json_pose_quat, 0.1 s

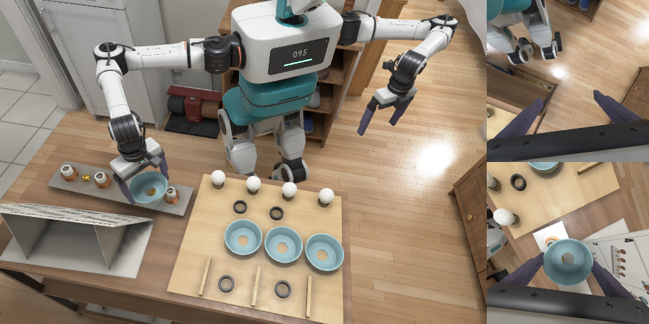R 294 -551 130, 0 0 -100, 42 -91 0, 114. L 344 250 162, 0 0 -100, 0 100 0, 128. Base. Camera 865 -495 935, -55 25 -79, 37 93 3
{"right": {"position": [0.294, -0.551, 0.130], "rotation": [0.002, -0.977, -0.213, -0.003], "gripper": 0.114}, "left": {"position": [0.344, 0.250, 0.162], "rotation": [0.000, 0.001, -1.000, 0.001], "gripper": 0.128}, "base": [0.000, 0.000, 0.000]}

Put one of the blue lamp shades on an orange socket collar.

{"right": {"position": [0.259, -0.588, 0.133], "rotation": [0.000, -0.967, -0.255, 0.000], "gripper": 0.104}, "left": {"position": [0.345, 0.250, 0.162]}}
